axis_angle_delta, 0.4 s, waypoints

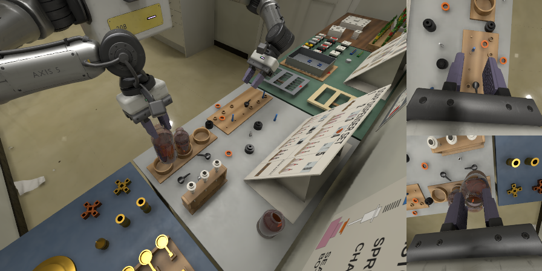R 495 -214 278, 27 0 -96, 0 -100 0, 27. L 470 201 183, -5 -70 -71, -100 7 0, 32. Base. Camera 789 -329 608, -47 41 -78, 69 73 -3

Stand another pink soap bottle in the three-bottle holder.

right position: -6.1 -0.1 -7.6; rotation: 0.46 0.89 0.05 0.5; gripper: 0.0
left position: 0.0 0.0 -0.1; rotation: 0.42 0.87 -0.25 0.1
base: 0.0 0.0 0.0
